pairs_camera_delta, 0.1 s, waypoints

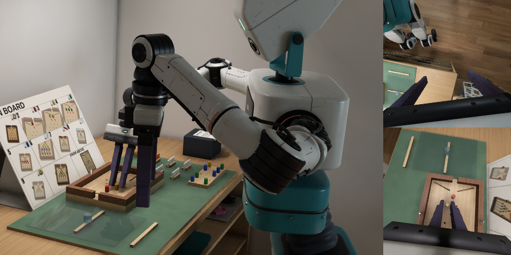R -217 163 1869, -20 98 -9, -93 -16 34, 20. L -86 112 1211, -7 96 27, -2 27 -96, 128. Base. Camera 733, 7 -96 -27

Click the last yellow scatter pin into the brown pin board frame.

R: position x=+1 y=-14 z=-4 rotation rx=-0.3 ry=-0.8 rz=+0.1 | L: position x=-1 y=+1 z=+0 | base forward=+0 left=+0 turn_left=+0.0
